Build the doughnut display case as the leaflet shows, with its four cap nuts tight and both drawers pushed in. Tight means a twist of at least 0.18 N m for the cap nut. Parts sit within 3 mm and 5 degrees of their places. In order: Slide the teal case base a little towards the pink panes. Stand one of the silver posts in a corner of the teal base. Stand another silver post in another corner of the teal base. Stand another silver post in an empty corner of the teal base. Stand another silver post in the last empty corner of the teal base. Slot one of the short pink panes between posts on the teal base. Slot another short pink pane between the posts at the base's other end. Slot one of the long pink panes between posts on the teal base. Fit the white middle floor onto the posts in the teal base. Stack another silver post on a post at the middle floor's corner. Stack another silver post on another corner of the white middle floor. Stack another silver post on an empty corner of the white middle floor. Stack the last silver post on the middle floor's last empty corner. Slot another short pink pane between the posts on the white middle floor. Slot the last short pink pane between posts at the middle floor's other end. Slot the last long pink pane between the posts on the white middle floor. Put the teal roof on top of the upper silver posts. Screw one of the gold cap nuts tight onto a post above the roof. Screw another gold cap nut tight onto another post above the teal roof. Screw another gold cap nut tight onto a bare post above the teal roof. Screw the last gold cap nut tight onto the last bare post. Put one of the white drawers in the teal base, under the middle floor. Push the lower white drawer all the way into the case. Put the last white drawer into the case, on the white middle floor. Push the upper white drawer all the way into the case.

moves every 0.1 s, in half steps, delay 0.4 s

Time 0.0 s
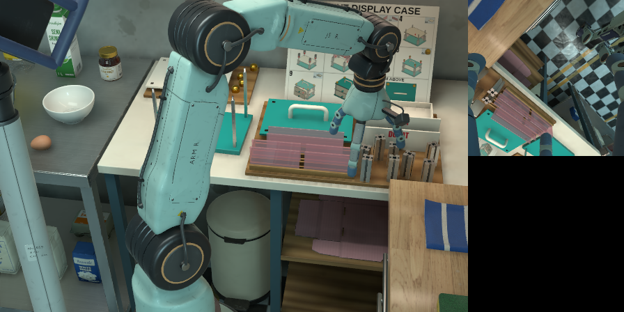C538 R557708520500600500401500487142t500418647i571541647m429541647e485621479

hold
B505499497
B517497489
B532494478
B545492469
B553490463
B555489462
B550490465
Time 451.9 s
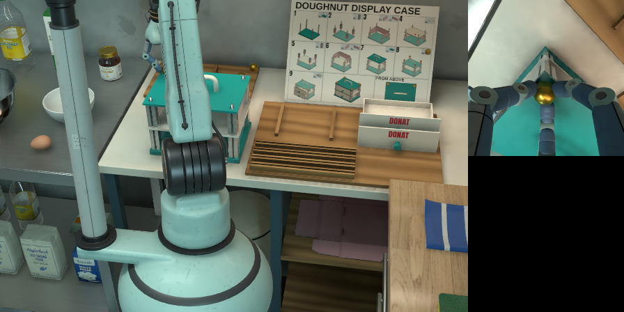C538 R444729643499600500600501498019t500480645i515508644m487510643e463633565

R498498498502506500500
R498498500500506500500
hold
R496498500500506500500
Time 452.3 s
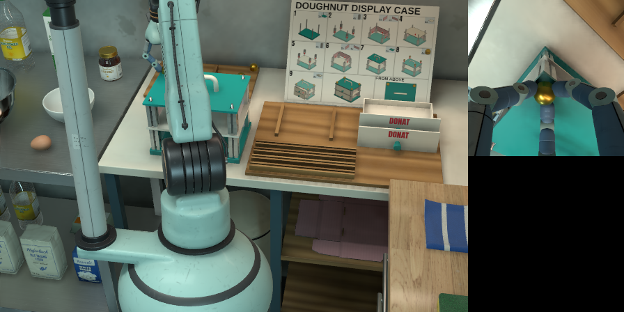C538 R444730643499600500600501495019t500480645i515508644m487510643e463633565

R498498500500510500500t501508497m508494496
R500498500500512500500t501507497m509496496
R500498500500514500500t501507497i486494493m509499497
R500498500500514500500
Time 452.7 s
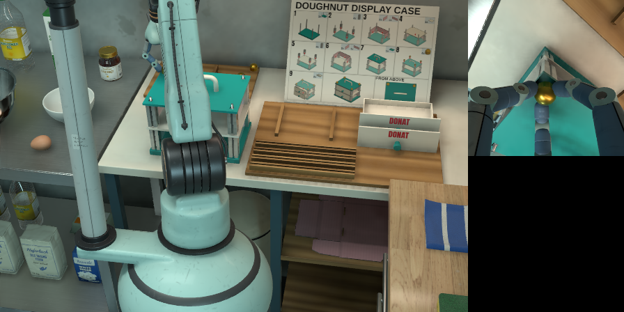C538 R444729643499600500600501491020t500481644i515508645m483502643e462633565

hold
R502500500500504500500t501506497m510498496
hold
Rt501507497m510499496
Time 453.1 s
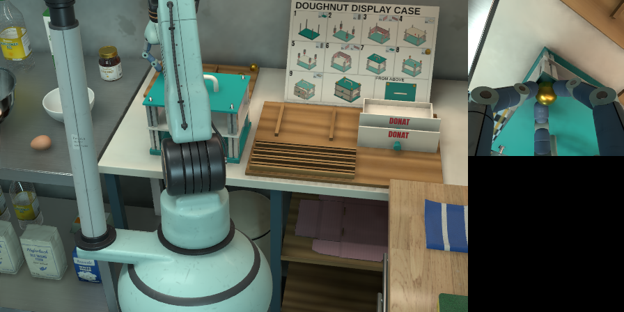C538 R443729642499600500598501482019t500482644i516508645m483503643e462633565

hold
Rt501507497i484495492m510500496
hold
Rt501506498m511501497
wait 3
Rt501506497m511502496
hold
hold
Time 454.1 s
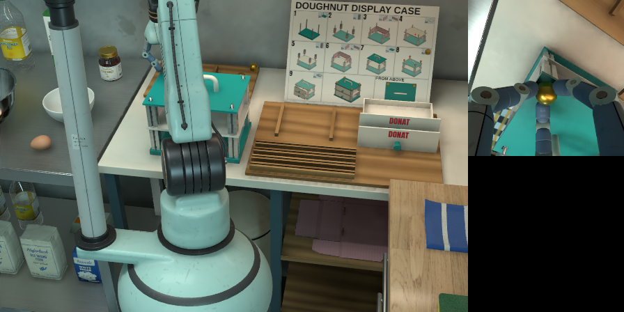C538 R443729642499600500598501481019t500482644i517508645m485506644e462633565

Rt501508496i480492488m514500494
Rt501515492i473487481m522495487
R500502500t501515492i472487480m523495487
Rt501515492i471487480
R502502500t501514493i473488483
Rt501514493
R502504500t501514493
hold
R500504500
Rt501514493i473488482m522496488
R500506500500500500500
Rt501513493
hold
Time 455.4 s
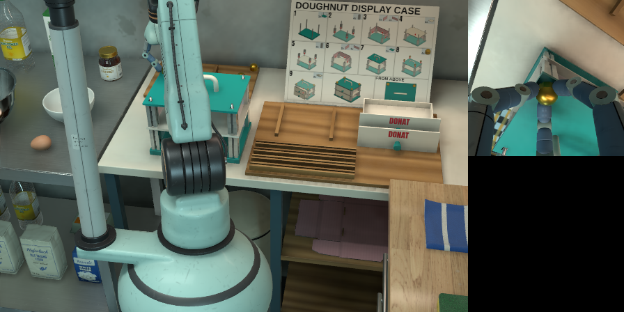C538 R443730642499600500598501481018t500483644i517508644m486506644e462633565

Rt501513494m523497488
Rt501512494
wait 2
Rt501518490i463482469m529493481
Rt501519489i462481467m530492479
R502504500t501519489i463482469
Rt501519489i466484473
R502504500500506500500t501519490
R502504500500510500500t501519490i465484473
R502504502498510500500t501519490
R502504502498510500500t501518489m530492480
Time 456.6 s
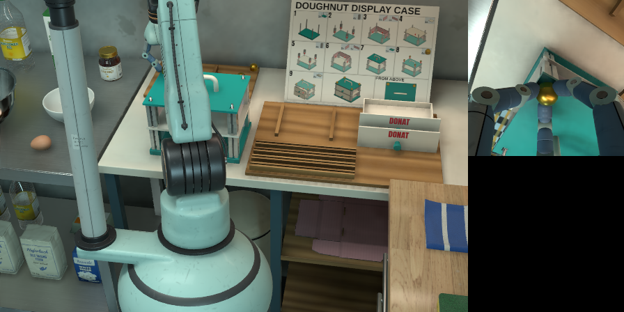C538 R443730642499600501598501481017t500484643i516508644m486506643e462633564

R502504502500512500500t501518489
R502504500500512500500t501518490i464485472
R502504502500508500500t501518490
R502504502498506500500t502518490
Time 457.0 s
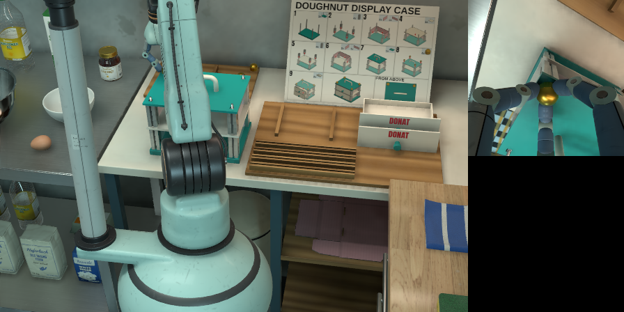C538 R443730642499600500597501474017t500484643i517507644m487507643e462633565

Rt502518490
R504504502500504500500t502518490i463486472m529490480
R504504500500506500500t502518490
Rt502518490
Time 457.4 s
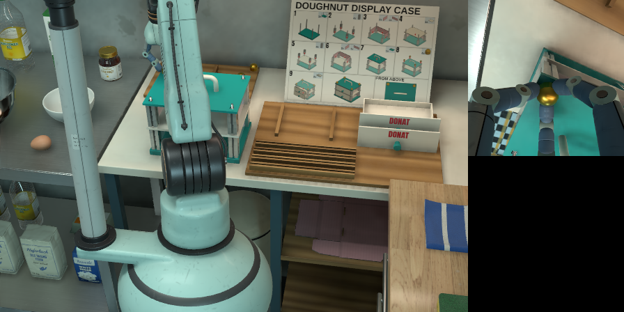C538 R443730642499600501595501468017t500484643i518507644m488508643e462633564

R504504502498506500500t502518491i463487472
R502504502498510500500t502517491
R502504500500512500500t502517490m528489480
R502504500500512500500t502517490i462488471
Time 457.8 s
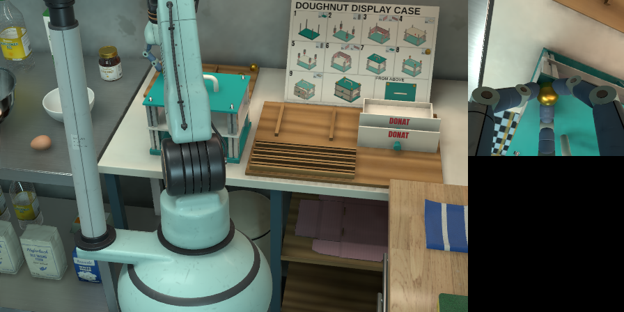C538 R443730642499600501594501466017t500484643i518506644m488509643e462632564

R502504500500512500500t502517490m528488480
R502504500498512500500t502517491i462489472
R502504500498512500500t502517491i462490472m528487480
R502504500500512500500t502517491
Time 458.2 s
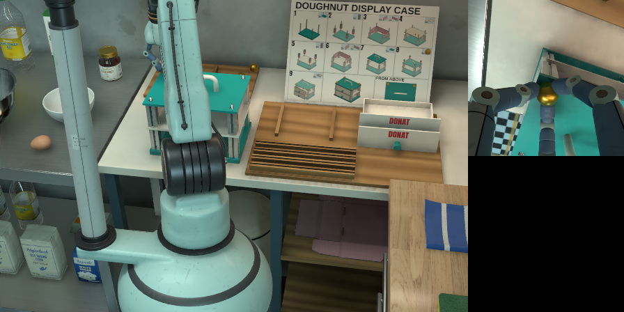C538 R443730642499600501591501459017t500483643i518506644m488509643e462632564

R502504500500512500500t502516491i461491472m528486480
R502504500500510500500t502516491m527485480
R502504500500510500500t502516492i460492472
R502504498500512500500t502516491i460493471
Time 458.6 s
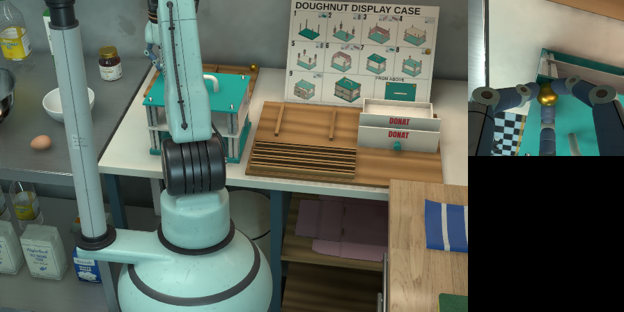C538 R443730642499600501587501452017t500484643i518505644m488510643e462633564

R502504498498512500500t503516491m527484479
R502504500498512500500t503516491i460494471m526483479
R502504500500510500500t503516491i459495471m526482479
R502502498500506500500t503516491i459496471
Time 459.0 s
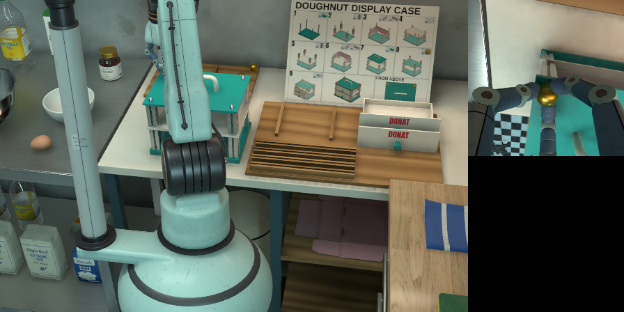C538 R443730643499600501584501445017t500484643i518504644m488511643e462632564

R502502498500504500500t503516492m526481479
R502504498500504500500t503516492i458497471
R502502498500506500500t503515492m526480479
R502502498498506500500t503515492i458498471
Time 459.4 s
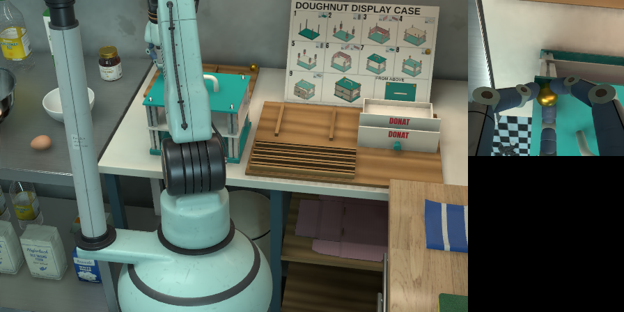C538 R443730643499600501580501440017t500484643i518503643m489511643e462633564

R502504498498506500500t503516491m526479478
Rt503516492i458499471
R502504498500506500500t503516492
Rt503516491m526479477
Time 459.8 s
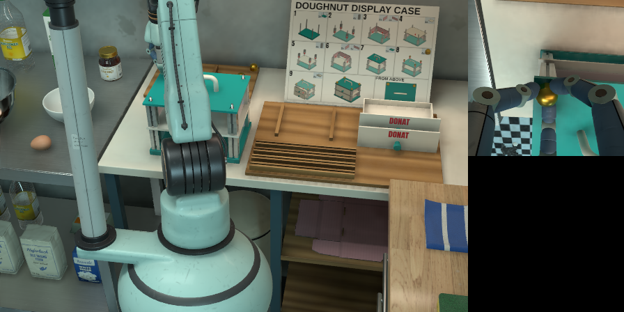C538 R443730643499600501579501438017t500484644i517504643m488511643e462633564

R502504498500506500500t503516491m526478477
R500500500500500500500t503516491i457500471
Rt503516491
Rt503516491
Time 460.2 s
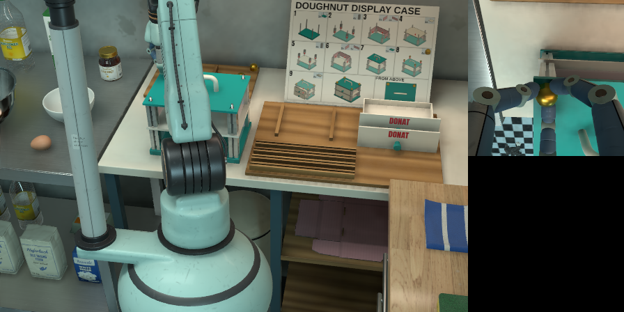C538 R443730643499600501577501436017t500484644i517504643m488511643e462633565

Rt503516491
Rt503516491
Rt502516492i459498472m527480478
Rt501508496i477496487m513489491
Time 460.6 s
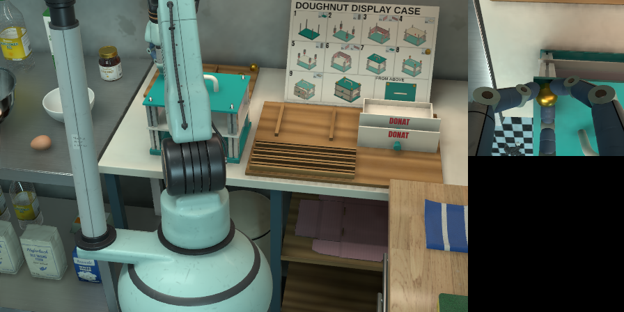C538 R443730643499600501578501437017t500483644i517504643m487511644e462633565

R500498498t500499500i500500501m500500501
Rt500498500i502501500m498501500
R500498500t500496500i503503500m497502500
Rt500492501i505507501m492503501
Rt500490502i507509502m490503502
Rt500493502i505508502
hold
R500490498502500498500m497501501
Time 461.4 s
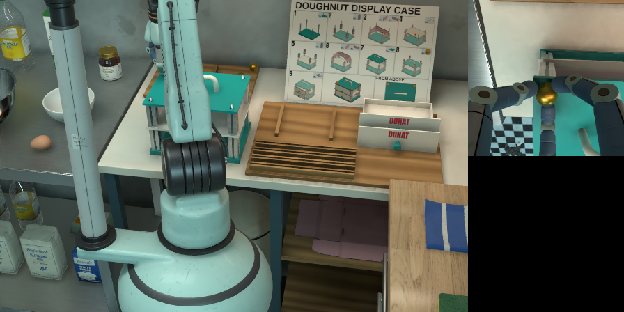C538 R443730643499600501577501437027t500478644i521506644m483513644e462633565

R500474498508500497500t500499500
R502468496510490497500
R508474493508476495500
R512482495504468494500
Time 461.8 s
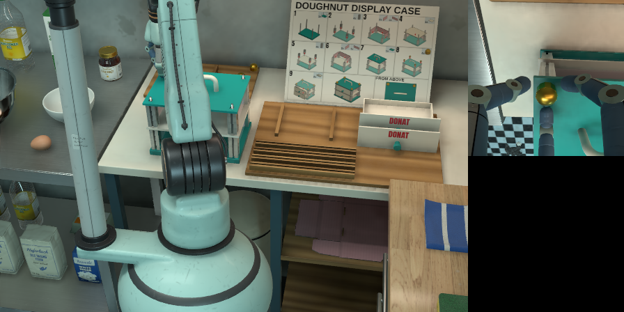C538 R443729643500600501577501436042t500471646i526514646m475515646e462632564

R512486497504464494500
R512488495504464496500
R514488495504464496500
R514486497504464496500
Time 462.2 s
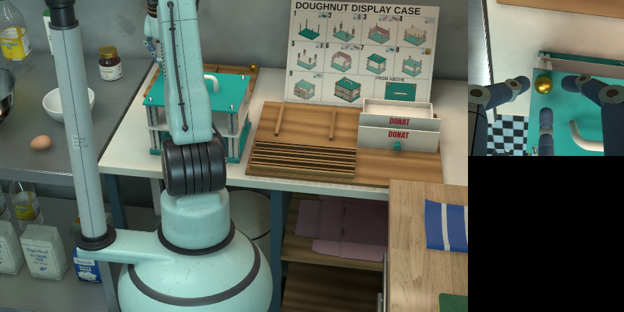C538 R445723642502600507586502449043t500470646i526514646m474515646e463629559

R512488497504466496500
R512488495506466496500
R514488495506464496500
R516490497504464494500
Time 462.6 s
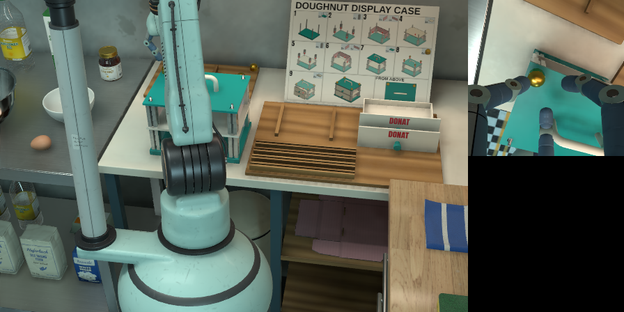C538 R448720641503599511597500474043t500470646i526514646m474515646e465627555

R520494501503466492500
R522498505503466492500
R524500504501466492500
R524500504501464490500
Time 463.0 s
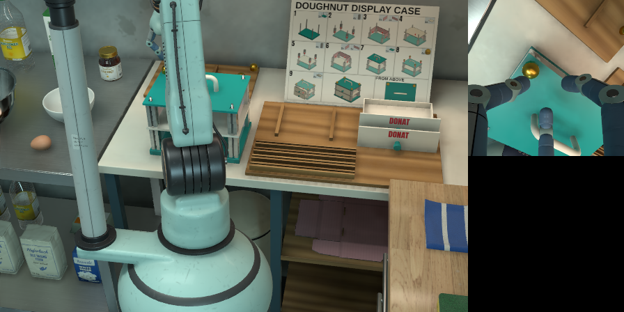C538 R451718640503599515600497500043t500470646i526514646m474515646e466625552

R524500506503466490500
R524500506503466490500
R526500504503466490500
R526500504503466490500
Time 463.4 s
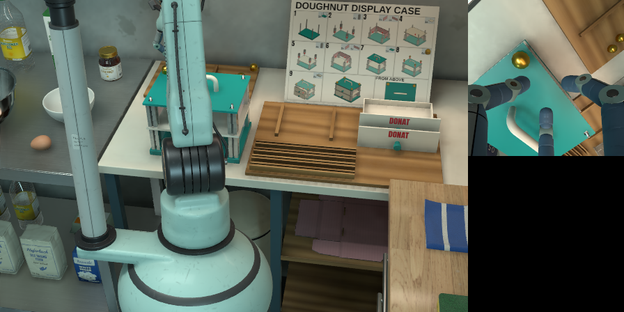C538 R456717641505598518596490526043t500470646i526514646m474515646e467624550

R524500504501466492500
R522500507501464492500
R524500506503466490500
R524500504503466490500
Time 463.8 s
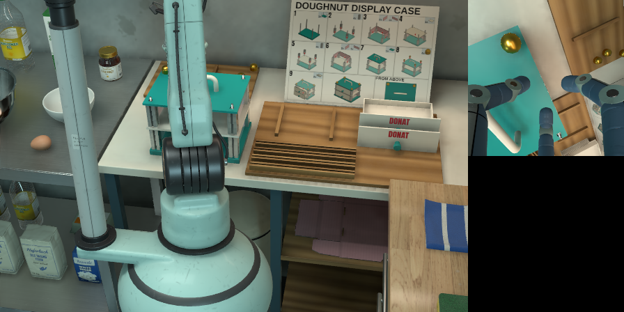C538 R461717643507597522585482549043t500470646i526514646m474515646e469623549

R526500504503466490500
R526500504503466490500
R524500504503464492500
R524500504501464492500
